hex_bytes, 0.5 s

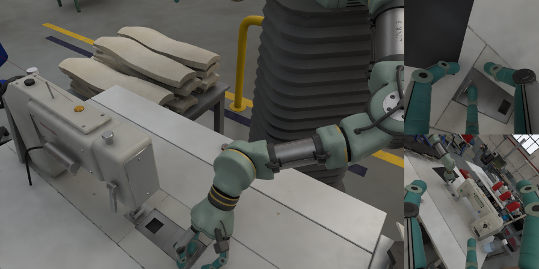R -33 204 967, -9 16 -98, -97 -22 5, 142, tips 0 -82 147, 71 41 147, -71 41 147. L -32 599 284, -39 84 -37, -74 -53 -43, 45, tips 0 30 147, 26 -15 147, -28 -14 147. Camera 623, -2 65 76, 100 2 0

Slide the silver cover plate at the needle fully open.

7FD8047FE8008008000008008008008008008008008008007C784771A7FF7F3806B068008008008008008008187F47FB
